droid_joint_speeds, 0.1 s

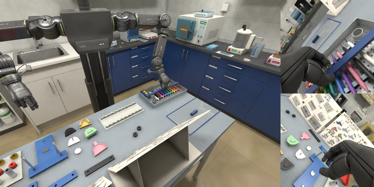R joints 57 92 -72 125 74 -41 14, 423 -329 243, 0 1 -100, 91 42 0, 13, tips 13 26 105, 20 52 106, 5 52 105, -8 34 55, -18 33 50. L joints 67 92 -127 119 -11 -37 103, 309 427 58, -1 8 -100, -99 -17 0, 11, tips 12 -27 104, 19 -51 105, 5 -51 105, -9 -36 47, -18 -35 43. Torso joints 891. Base. Camera 1027 -72 647, -74 32 -60, 40 92 0

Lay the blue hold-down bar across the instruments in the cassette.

[0.00, 0.00, 0.00, 0.00, 0.00, 0.00, 0.00, 0.84, 0.000, 0.000, 0.000, 0.000, 0.000, 0.000, 0.000, 0.000, 0.000, 0.000, 0.000, 0.000, 0.000, 0.000, 0.000, 0.00, 0.00, 0.00, 0.00, 0.00, 0.00, 0.00, 1.00, 0.000, 0.000, 0.000, 0.000, 0.000, 0.000, 0.000, 0.000, 0.000, 0.000, 0.000, 0.000, 0.000, 0.000, 0.000, 0.000, 0.000, 0.000, 0.00]
